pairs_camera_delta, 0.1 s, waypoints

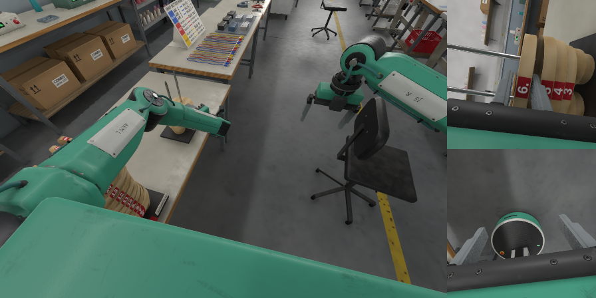R 326 -94 574, 0 60 80, 95 24 -18, 110. L -174 -203 872, -79 -49 37, 0 60 80, 27. Base. Camera 1456, 0 -60 -80

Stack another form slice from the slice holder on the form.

R: position x=+0 y=+0 z=-1 rotation rx=-0.3 ry=+0.0 rz=-0.4 | L: position x=+4 y=-1 z=-4 rotation rx=-0.2 ry=-0.7 rz=+0.1 grip=-1 | base forward=+0 left=+0 turn_left=+0.0
